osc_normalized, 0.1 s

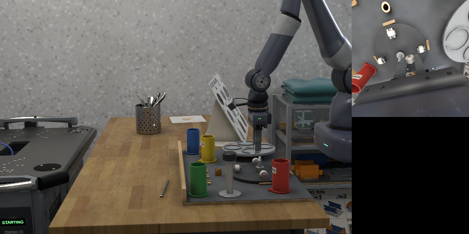R 391 25 105, 0 -3 -100, -4 -100 3, 23. Base. Camera 752 1704 534, -5 -98 -19, -100 6 -3

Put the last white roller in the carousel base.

[-0.103, 0.051, 0.002, 0.012, 0.002, -0.001, 0.63, 0.000, 0.000, 0.000]
